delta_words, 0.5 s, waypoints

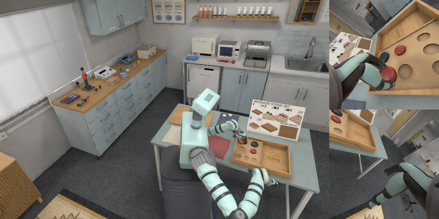R 545 1108 707, 0 100 0, 96 0 26, 81, tips 13 -10 103, 18 89 104, 3 90 105. L 567 1206 1213, 1 100 1, -100 1 -7, 38, tips 13 -13 104, 17 -64 105, 3 -63 105. Base. Camera 1296, -4 57 82, 100 6 0

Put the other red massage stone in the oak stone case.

R right 0t500500500i500500500 L right 4 down 26 near 32 tipnear 1 cw 1 close 15t501482497i500509498m500506499 B500500500
